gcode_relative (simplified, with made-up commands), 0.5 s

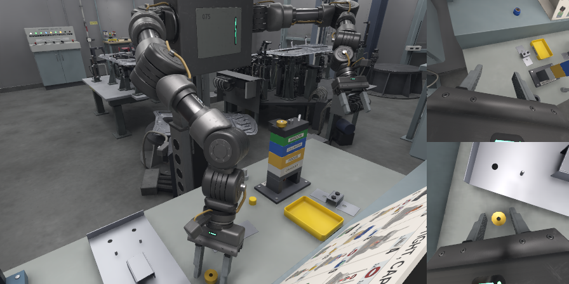R 653 -471 19, 18 -33 -93, -88 -47 0, 50. L 582 235 218, 62 -36 -70, -50 -86 0, 66. Base. Camera 953 -681 528, -71 54 -45, 61 79 -2

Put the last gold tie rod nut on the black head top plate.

T1 G91 G1 X-0.7 Y0.2 Z0.2 A0.0 B0.0 C0.0 S18.9
